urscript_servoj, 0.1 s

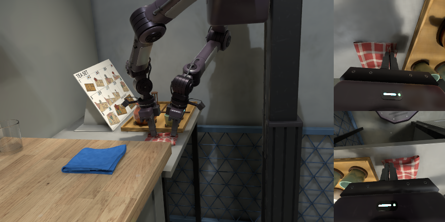R joints 4 31 -69 98 2 -72 75, 289 -86 27, 23 -11 -97, 12 99 -9, 2. L joints 58 -12 -117 47 -54 -3 -33, 375 -93 24, -12 -7 -99, -9 -99 8, 3. Torso joints 929. Base. Camera 111 1169 515, 15 -94 -30, -99 -14 -7
servoj([0.0680, 0.5420, -1.1988, 1.7165, 0.0300, -1.2585, 1.3168]) # right
rq_move(249) # right
servoj([1.0139, -0.2141, -2.0403, 0.8143, -0.9495, -0.0461, -0.5698]) # left
rq_move(249) # left
set_torso([0.929])
set_base([0.000, 0.000, 0.0000])

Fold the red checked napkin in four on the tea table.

servoj([0.0667, 0.5418, -1.1974, 1.7174, 0.0289, -1.2592, 1.3165]) # right
rq_move(242) # right
servoj([1.0150, -0.2106, -2.0407, 0.8243, -0.9472, -0.0554, -0.5647]) # left
rq_move(243) # left
set_base([0.000, 0.000, 0.0003])
